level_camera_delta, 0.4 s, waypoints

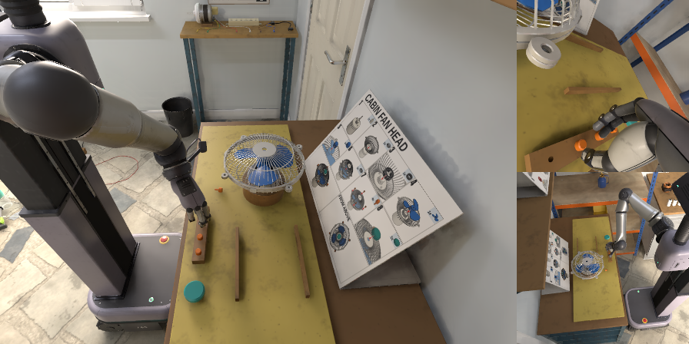R -138 561 425, 0 100 0, 55 0 -84, 24, tips 13 21 104, 19 58 105, 6 58 105, -8 34 55. Base. Camera 630, 1 69 72, 100 -1 0

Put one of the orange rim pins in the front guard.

R501525500500501500500t500500500i501500500m500500500r500500500
